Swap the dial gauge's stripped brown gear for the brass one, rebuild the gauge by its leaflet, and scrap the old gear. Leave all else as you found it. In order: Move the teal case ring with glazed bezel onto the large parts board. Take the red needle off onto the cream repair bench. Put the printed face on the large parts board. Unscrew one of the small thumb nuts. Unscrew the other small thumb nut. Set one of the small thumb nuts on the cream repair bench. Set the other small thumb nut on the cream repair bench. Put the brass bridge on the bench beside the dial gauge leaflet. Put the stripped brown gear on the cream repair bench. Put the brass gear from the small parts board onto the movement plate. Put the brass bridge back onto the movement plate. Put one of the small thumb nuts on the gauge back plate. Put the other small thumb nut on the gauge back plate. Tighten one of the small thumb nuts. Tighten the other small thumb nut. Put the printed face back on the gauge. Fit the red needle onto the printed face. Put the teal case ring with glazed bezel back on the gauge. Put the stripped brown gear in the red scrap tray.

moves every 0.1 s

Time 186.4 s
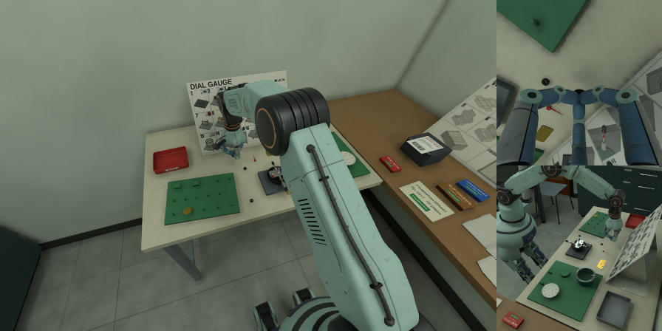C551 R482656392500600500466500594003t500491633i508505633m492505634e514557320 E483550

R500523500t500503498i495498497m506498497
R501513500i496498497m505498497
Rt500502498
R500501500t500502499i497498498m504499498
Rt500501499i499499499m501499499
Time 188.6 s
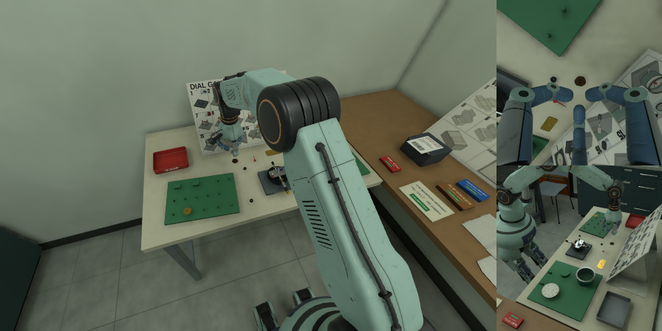C551 R479642387500600501466499594020t500482633i516509633m484509633e514548314 E483550

R472488456
R468495450
R469499449
R469500449
R468500449
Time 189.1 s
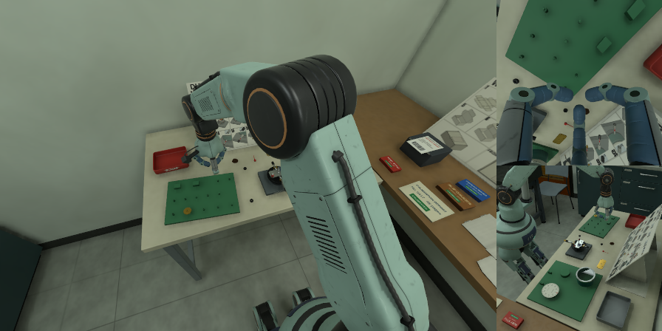C551 R463639361500600501466499594020t500482633i516509633m484509633e510536300 E483550

R468500450
R469500450
R470501452
R471504455
R479510467
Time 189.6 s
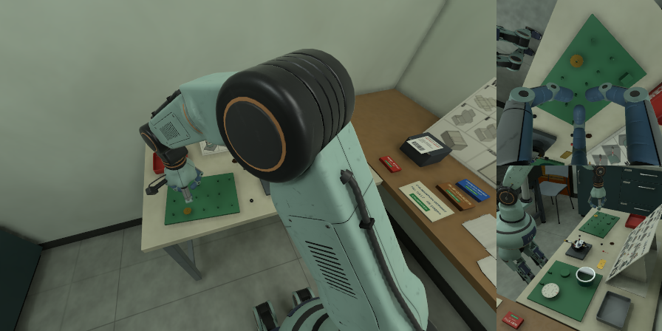C551 R446640335500600501466499594020t500482633i516509633m484509633e504531289 E483550

R487515480
R494517491
R498515498
R499509501
hold
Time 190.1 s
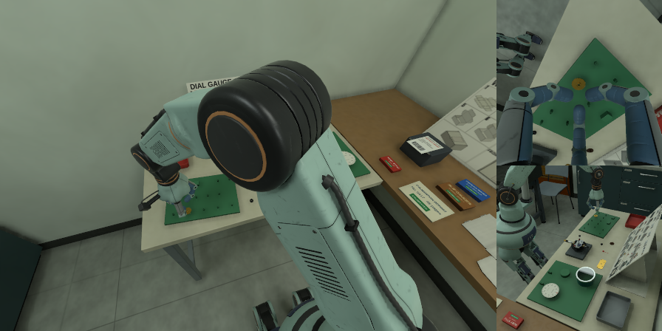C551 R442647329500600500466500594020t500482633i516509633m484509633e500534289 E483550

hold
hold
R501506500
R502514500
R502520500
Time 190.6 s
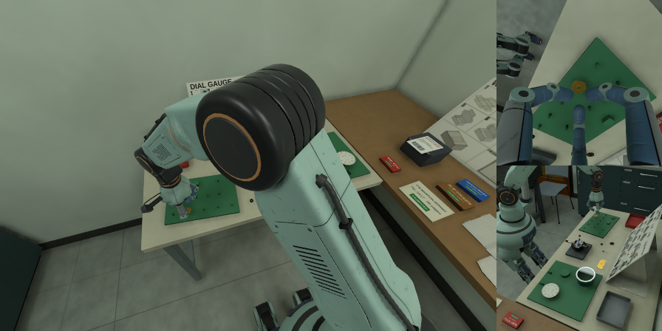C551 R443651329500600500466500594020t500482633i516509633m484509633e499535290 E483550

R502522500
R501517500
R500509500
hold
hold
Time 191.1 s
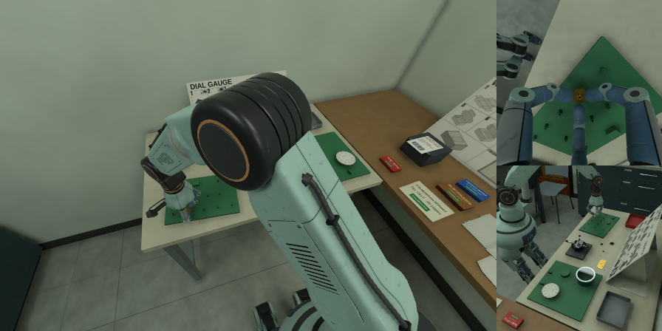C551 R443657329500600500466500594020t500482633i516509633m484509633e497538292 E483550

R500500500
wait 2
R500502500
R499504501t500505500i495497500m504497500
hold
Rt500505500i495497500m505497500
Rt500504500i495497500m505497500
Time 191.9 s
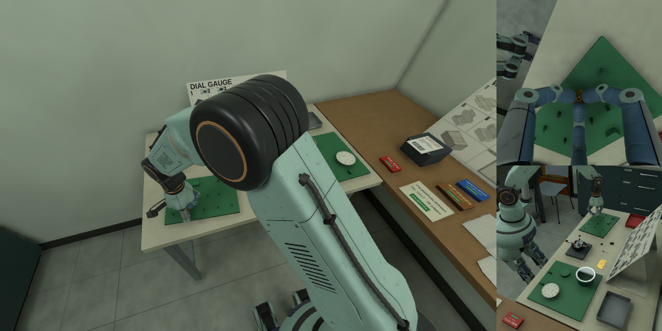C551 R443659329500600500466500594010t500487633i511506633m488507633e496538292 E483550

Rt500504500i495497500m505497500
Rt500504500i495497500m505497500
Rt500505500i495497499m501500499
Rt500501499i498499498m503499498
Rt500503497i495497495m506497495
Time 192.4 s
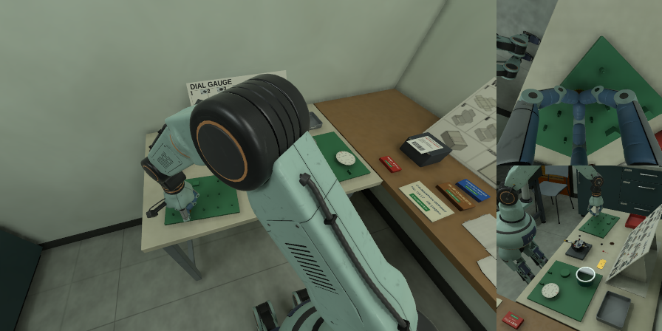C551 R443658329500600500466500594003t500491634i507504634m491505634e496538292 E483550

hold
Rt500502498i496498497m505497497
Rm504498497
hold
hold
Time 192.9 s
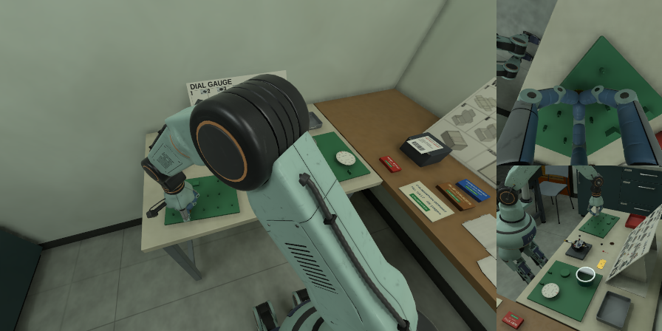C551 R443658329500600500466500594003t500490633i507504633m491505633e496538292 E483550

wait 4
R500501499
hold
Rt500503498i496498497
Ri495497496m505497497
Rt500503497
R500500499
R500497499
R500494499
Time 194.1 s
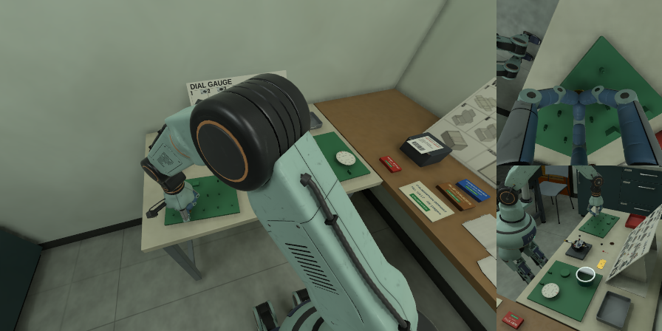C551 R443658329500600500466500594003t500490632i507504633m491505633e497538292 E483550

R500492500
R500492500t500503498
R500490501t500502499i496498497m504497498
R500489501
R500493500m504497497
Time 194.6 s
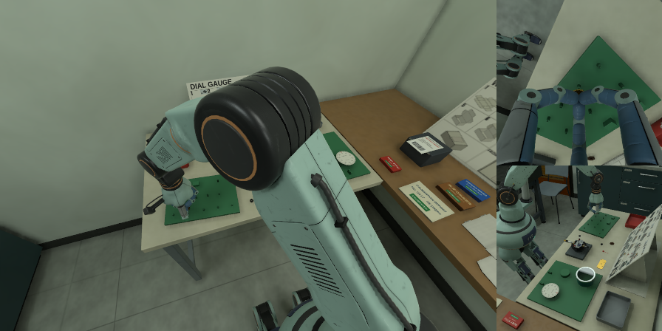C551 R443653329500600500466500594003t500490632i507504633m491505634e498536290 E483550

hold
R500500500
hold
R500499500
R500493500
R500485500
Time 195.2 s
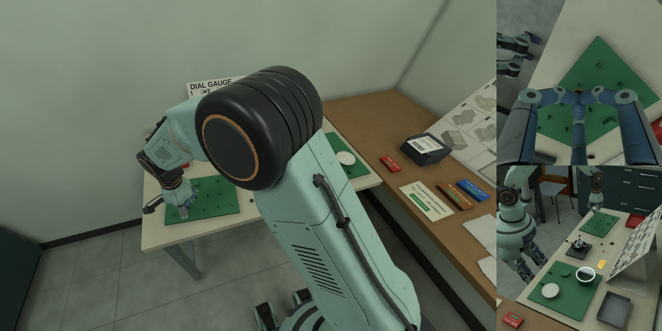C551 R443651329500600500466500594003t500490632i507504633m491505634e499535290 E483550

R503474501t500503498m505497496
R508468504
R522472511
R537481518i495498496
R549490523
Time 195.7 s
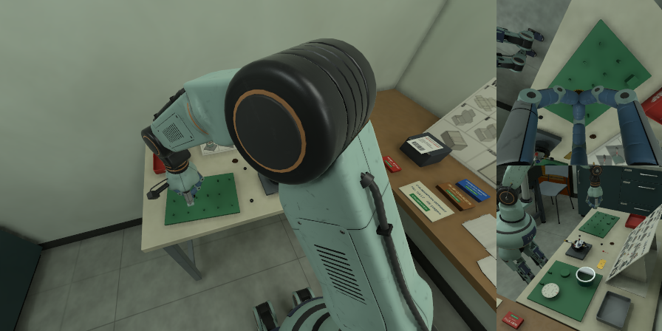C551 R452638334500600500466500594003t500490632i507504633m491505634e509527287 E483550

R553497525
R554499525i495497496
R554499526m506496495
R555500526
R555500526
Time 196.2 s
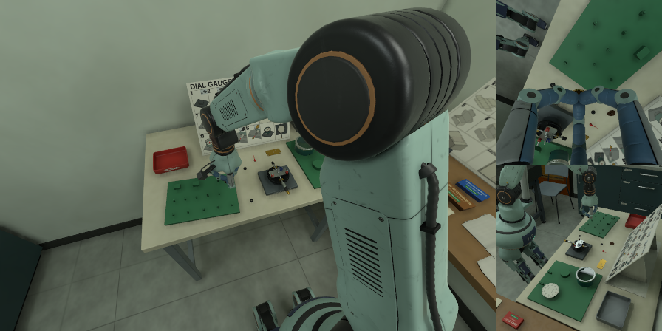C551 R482637348499600500466500594003t500490632i507504633m491505634e522523289 E483550

R555500526
R556500527500501499500
R554501527
R552501526
R542502521
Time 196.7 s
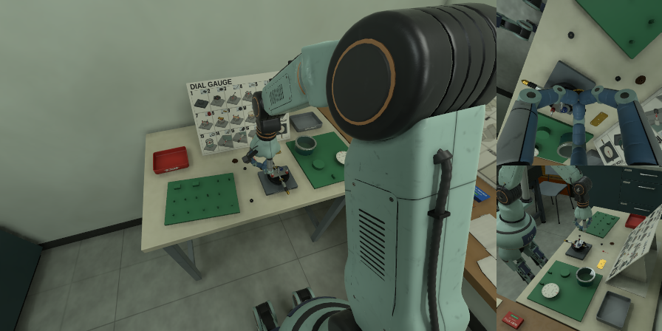C551 R512637362499600500466500594003t500490632i507504633m491505634e532524294 E483550

R532504516
R518506509
R507508503
hold
R500502500
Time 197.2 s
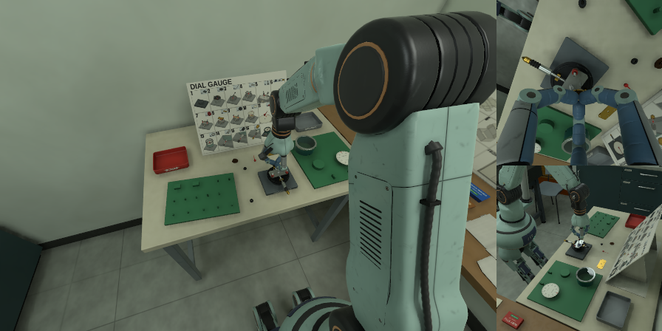C551 R521640366500600500466500594003t500490632i507504633m491505634e534526297 E483550

hold
hold
R499504500
R498508500
R498512500
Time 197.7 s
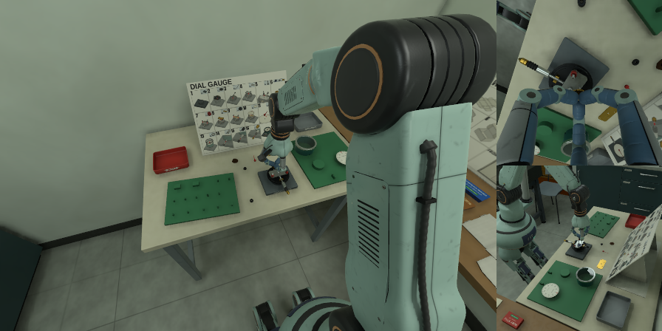C551 R521642366500600500466500594003t500490632i507504633m491505634e534526298 E483550

R499512500
R500509500
R500505501
hold
R500500500
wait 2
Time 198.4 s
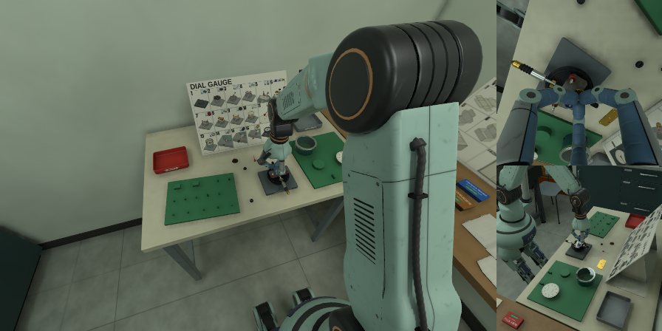C551 R520646366500600500466500594003t500490632i507504633m491505633e533528300 E483550

R500501500
R500502500
R500503500
R500503500
R500503500
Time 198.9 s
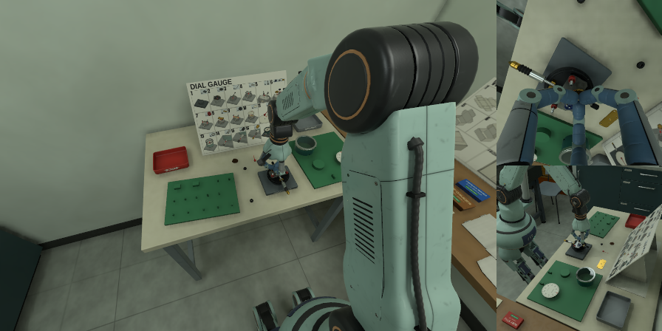C551 R520647366500600500466500594003t500490632i507504633m491505633e533528301 E483550

R500504500
R500505500t500502499i497499498m505497496
R500504500
hold
R500501500i497499499m504498497
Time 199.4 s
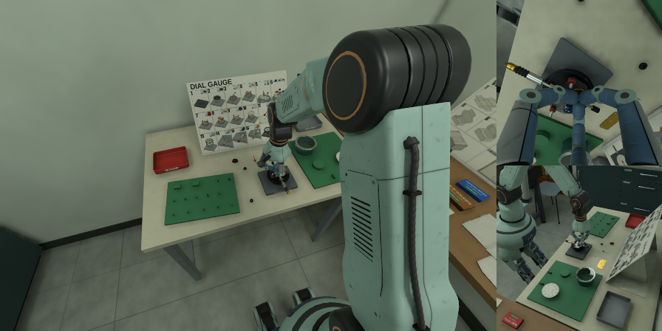C551 R520648366500600500466500594003t500490633i507504633m491504633e533529302 E483550

Rt500501499i499500499m501499499
Rt500499500i501500500m499501500
Rt500497500i503502500m497502501
Rt500494500i505503500m495503500
Rt500493500i508505500m493504500
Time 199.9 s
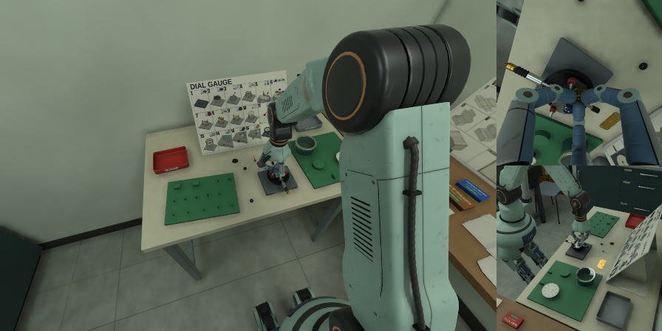C551 R520649366500600500466500594011t500485633i511506633m488507633e533529302 E483550

hold
Rt500498500m497502500
Ri501501500
hold
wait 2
R500492500
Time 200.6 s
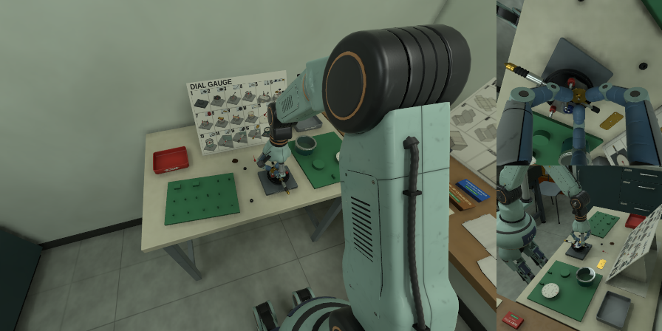C551 R520648366500600500466500594020t500482633i516509633m484509633e533529302 E483550

R500484501
R501481509
R502481521t500494500i505502500m496503500
R504487539500501500500t500485501i513507501m488508501
R506493554500502500500
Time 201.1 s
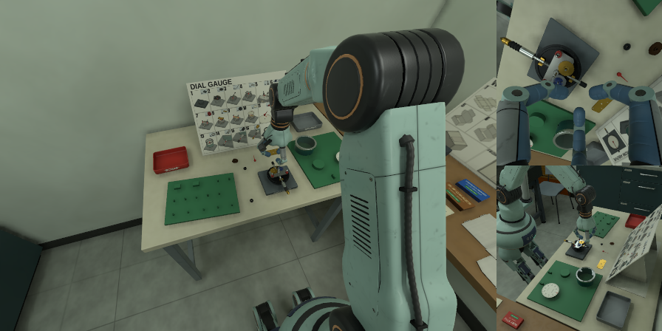C551 R522639379500600500467500595038t500472633i523513634m477514634e534530304 E483550

R507499562500503500500
R507504561
R506514553501502500500
R505524540501502500500
R503530523
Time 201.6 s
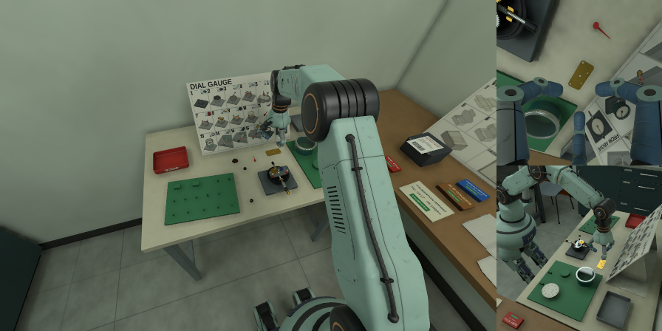C551 R525646406500600499471501596050t500467634i529516634m472517634e535554324 E483550

R501532508
R500526501
R500519500
R500511500
hold
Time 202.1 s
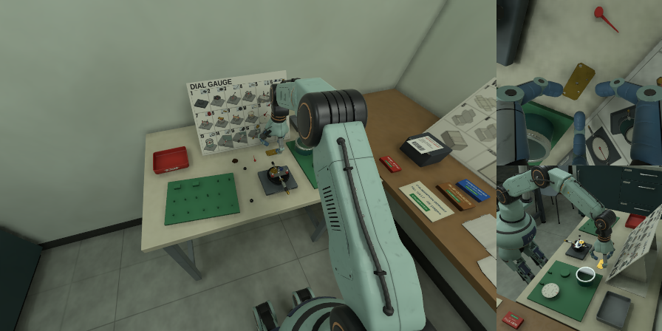C551 R525657407500600500471500596050t500467634i529516634m472517634e534560327 E483550

hold
hold
R500505500i500500499m500499499
R500511500
R499515500
R499516500
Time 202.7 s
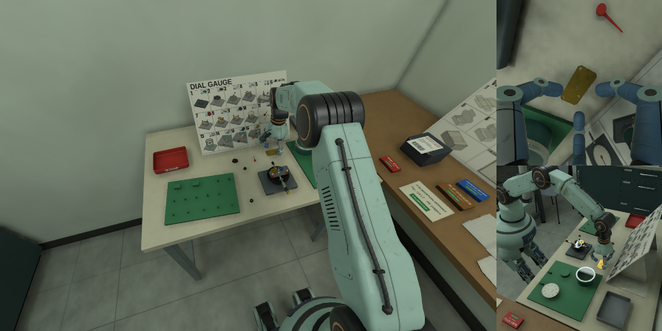C551 R525661407500600500471500596049t500467634i528516633m472516633e534562328 E483550

R500512500
R500507500
hold
hold
Rt500506499i494497499m505497499
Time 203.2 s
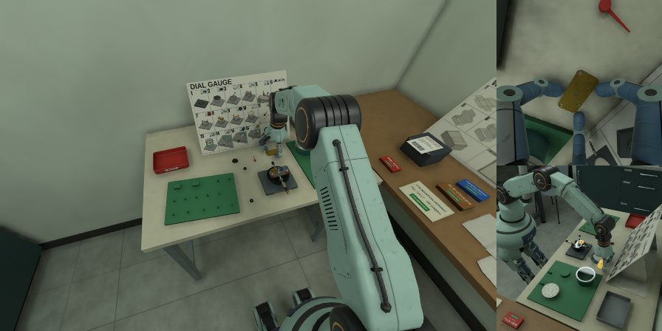C551 R525664407500600500471500596049t500467633i528516633m472516633e534564329 E483550

Rt500512499i489494499m510494499
Rm510494499
Rt500497500i500499499m500499499
Rt500498498i500497497m502496496
Rt500500498i500496497m503496496
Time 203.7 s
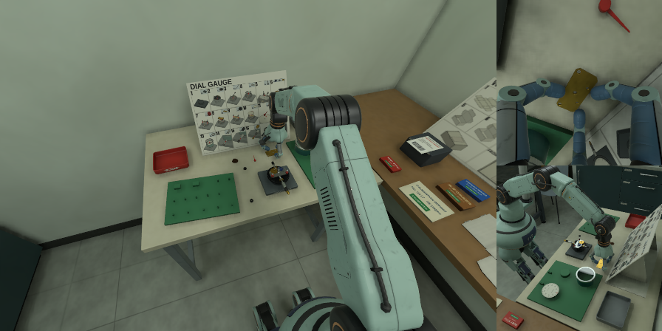C551 R525664407500600500471500596039t500470633i522513632m477513632e534564329 E483550

Rt500504498i497497499m504496498
Ri498498500m503497499
Rm503496499
Ri498497499m504495498
Rt500505498
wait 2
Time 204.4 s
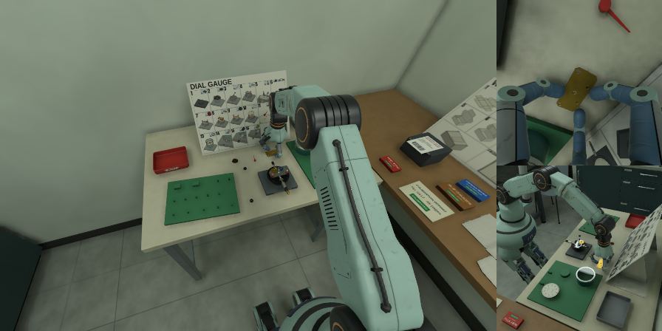C551 R525664407500600500471500596037t500470633i521513632m478513633e534564329 E483550

R500498500i499497499m503494498
R500495500
R500494500
R500495500
R500496500
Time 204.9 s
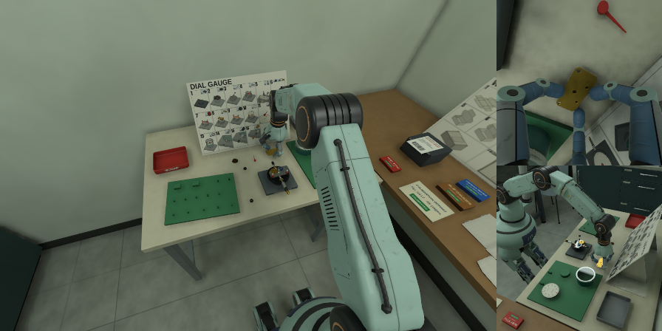C551 R525662407500600500471500596037t500469633i521512632m478513633e534563329 E483550

hold
hold
hold
R500493500
R500484500
R500469500
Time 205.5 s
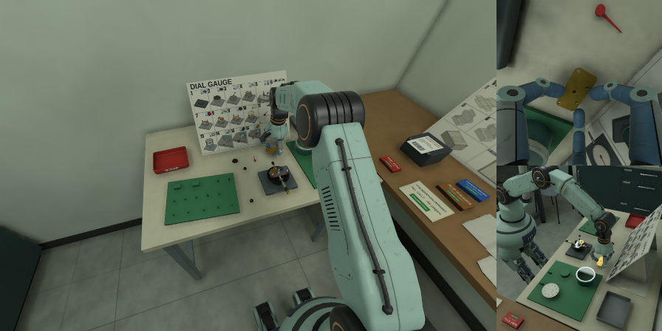C551 R525658407500600500471500596037t500469633i521512632m478513633e534561328 E483550

R501459497
R501457488
R500461476
R500473460499501500500
R500486447
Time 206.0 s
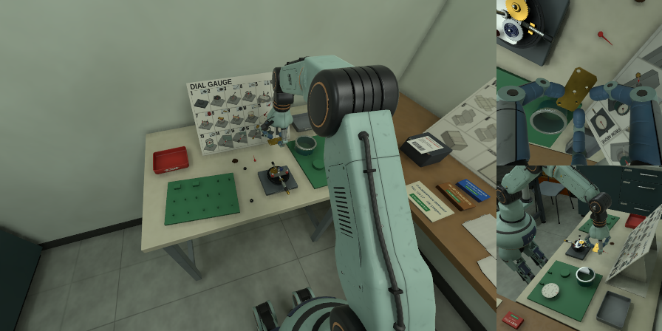C551 R525639397500600500472500596037t500469633i521512632m478513633e535543317 E483550

R500495441
R500500442499500499500
R501503452
R501504464
R500506481
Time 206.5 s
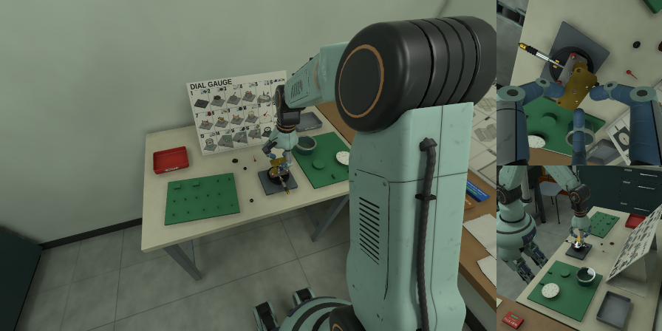C551 R525638370501600500472500596037t500469633i521512632m478512633e536526299 E483550

R499508493
hold
R500502500499500500500
hold
hold
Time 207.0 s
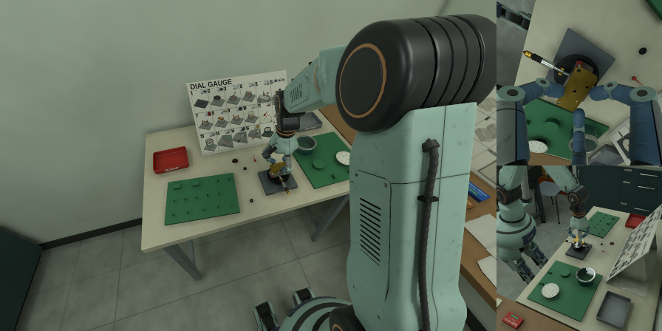C551 R525641367501600499472501596037t500469633i521512632m478512633e535527299 E483550

R501504501500499501500
R501509501
R501510501500499501500
R500507501
R500503500
